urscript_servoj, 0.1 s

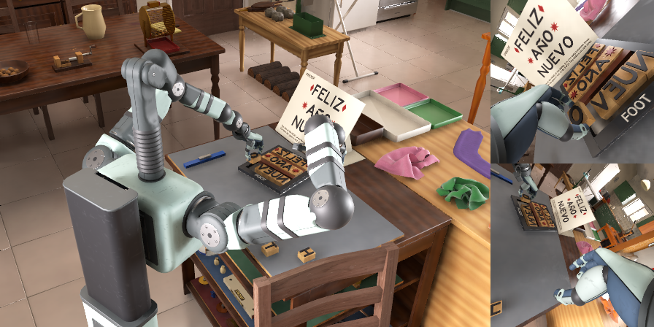R joints 170 62 43 117 68 -20 -51, 436 -297 277, 0 0 -100, 97 26 0, 28, tips 12 11 104, 12 68 105, 5 37 63, -8 34 56. L joints 127 -2 13 83 9 -7 -5, 637 109 73, 0 0 -100, -99 14 0, 24, tips 12 -14 104, 13 -64 106, 5 -38 53, -8 -35 47. Torso joints 652. Base. Camera -661 -837 1108, 66 50 -55, 61 -79 0
servoj([2.9620, 1.0763, 0.7582, 2.0423, 1.1863, -0.3443, -0.8908]) # right
rq_move(166) # right
set_thumb([0.012, 0.011, 0.104]) # right
set_index([0.012, 0.068, 0.105]) # right
set_middle([0.005, 0.037, 0.063]) # right
set_ring([-0.008, 0.034, 0.056]) # right
servoj([2.2171, -0.0392, 0.2347, 1.4526, 0.1517, -0.1199, -0.0896]) # left
rq_move(180) # left
set_thumb([0.012, -0.014, 0.104]) # left
set_index([0.013, -0.064, 0.106]) # left
set_middle([0.005, -0.038, 0.053]) # left
set_ring([-0.008, -0.035, 0.047]) # left
set_torso([0.652])
set_base([0.000, 0.000, 0.0000])

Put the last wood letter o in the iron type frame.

servoj([2.9623, 1.0786, 0.7569, 2.0407, 1.1868, -0.3442, -0.8940]) # right
set_middle([0.005, 0.037, 0.062]) # right
set_ring([-0.008, 0.034, 0.055]) # right
servoj([2.2057, -0.1021, 0.2246, 1.4490, 0.2027, -0.0933, -0.0789]) # left
rq_move(227) # left
set_thumb([0.013, -0.027, 0.102]) # left
set_index([0.014, -0.050, 0.103]) # left
set_middle([0.006, -0.038, 0.053]) # left
set_ring([-0.008, -0.035, 0.048]) # left
set_base([0.000, 0.000, 0.0002])
